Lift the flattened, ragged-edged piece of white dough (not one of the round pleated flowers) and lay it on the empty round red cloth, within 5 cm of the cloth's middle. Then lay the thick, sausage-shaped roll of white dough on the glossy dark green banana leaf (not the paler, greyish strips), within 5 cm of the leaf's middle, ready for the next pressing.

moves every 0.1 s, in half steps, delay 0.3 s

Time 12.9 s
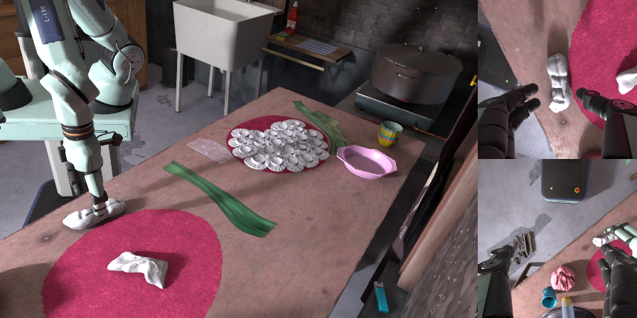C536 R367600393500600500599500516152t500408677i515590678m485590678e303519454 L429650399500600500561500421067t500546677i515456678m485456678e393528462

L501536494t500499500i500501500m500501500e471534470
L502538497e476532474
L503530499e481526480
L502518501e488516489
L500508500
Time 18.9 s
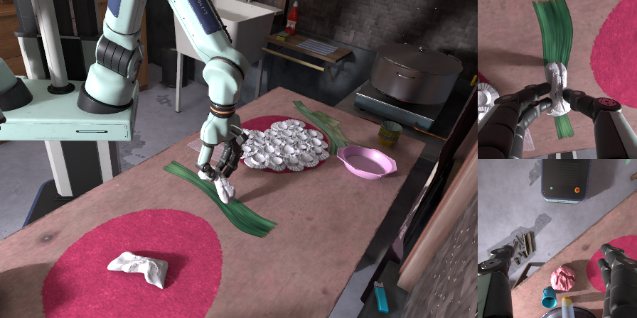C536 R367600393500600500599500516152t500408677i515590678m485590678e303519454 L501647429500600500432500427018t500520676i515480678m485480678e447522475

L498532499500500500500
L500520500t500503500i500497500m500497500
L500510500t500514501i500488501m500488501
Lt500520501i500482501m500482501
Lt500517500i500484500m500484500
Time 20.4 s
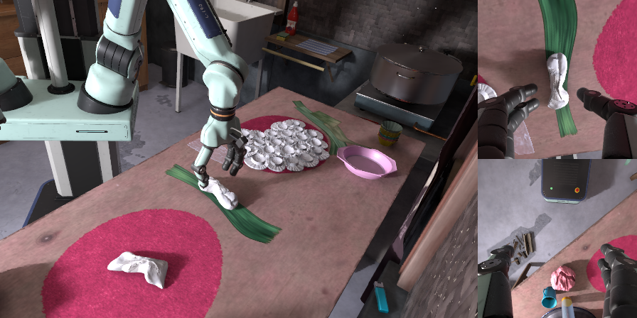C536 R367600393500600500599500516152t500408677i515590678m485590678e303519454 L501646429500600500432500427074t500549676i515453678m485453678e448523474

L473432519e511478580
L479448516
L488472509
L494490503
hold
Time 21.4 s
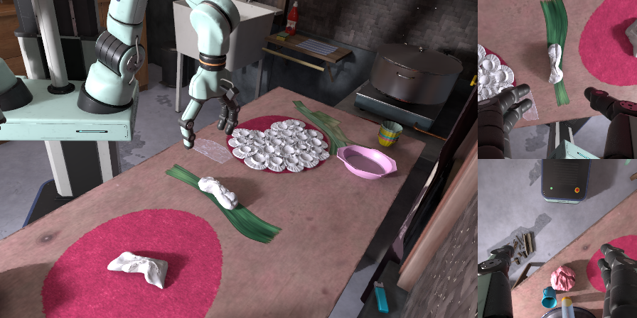C536 R367600393500600500599500516152t500408677i515590678m485590678e303519454 L493621435500600500432500427099t500561676i515440678m485440678e447513500

hold
hold
hold
hold
hold
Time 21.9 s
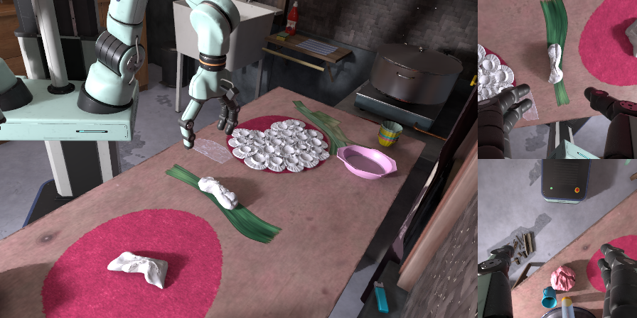C536 R367600393500600500599500516152t500408677i515590678m485590678e303519454 L493621435500600500432500427099t500561676i515440678m485440678e446513500

hold
hold
hold
hold
hold
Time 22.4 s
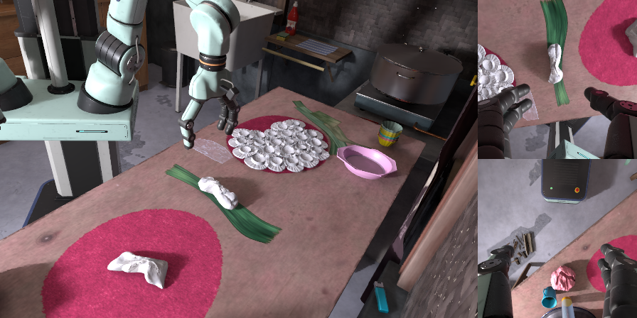C536 R367600393500600500599500516152t500408677i515590678m485590678e303519454 L493621435500600500432500427099t500561676i515440678m485440678e446513500

done
